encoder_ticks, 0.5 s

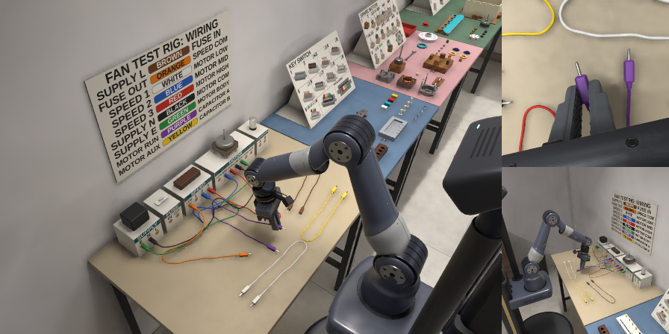R joints -3 37 91 -4 67 169, 443 8 863, -26 -8 -96, -29 96 0, 11. Torso joints 448. Base. Camera -7 726 1906, 45 -58 -68, -79 -61 0
2010,2474,3084,2002,2811,3967,11,448,0,0,2048

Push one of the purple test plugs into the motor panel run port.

2059,2469,3046,1899,2803,3606,0,448,0,0,2048
